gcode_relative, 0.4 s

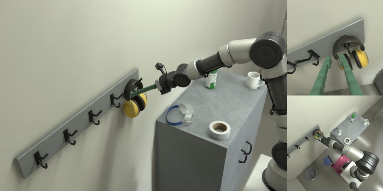R 715 67 398, 82 15 -55, 2 -97 -24, 24. Camera 4 1007 1212, 47 -67 -58, -83 -56 -3

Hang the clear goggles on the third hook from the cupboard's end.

G91 G1 X-66.2 Y-24.9 Z1.3 A-1.1 B1.4 C0.3 S28.0
